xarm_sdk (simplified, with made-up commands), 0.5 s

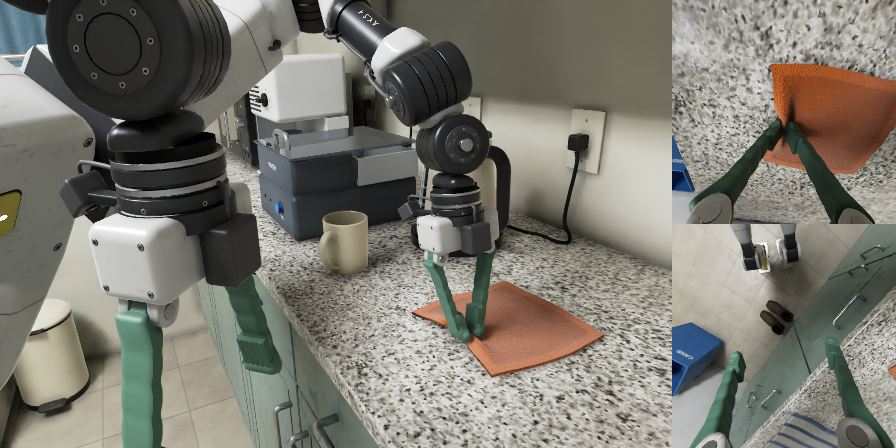R 433 20 1044, 0 0 -100, 0 100 0, 124. L 571 386 916, 13 -11 -99, 70 71 1, 4. Camera 624 -206 1289, -35 87 -35, 94 35 -5
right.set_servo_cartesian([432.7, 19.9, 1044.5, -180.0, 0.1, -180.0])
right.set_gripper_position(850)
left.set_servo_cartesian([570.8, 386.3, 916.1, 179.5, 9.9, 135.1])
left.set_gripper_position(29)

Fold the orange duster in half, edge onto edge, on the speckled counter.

right.set_servo_cartesian([433.0, 20.1, 1044.5, -180.0, 0.1, -180.0])
left.set_servo_cartesian([600.1, 417.6, 964.1, 179.8, 9.8, 135.2])
left.set_gripper_position(0)
